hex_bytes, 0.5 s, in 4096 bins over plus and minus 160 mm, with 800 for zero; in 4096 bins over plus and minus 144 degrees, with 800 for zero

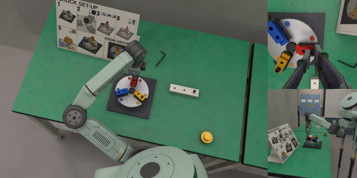R 23 1283 543, 0 100 0, 21 0 98, 8. Base. Camera 2256, 1 94 34, 100 -1 0

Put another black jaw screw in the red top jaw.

80D7FF8028017FDB87FFF800800800
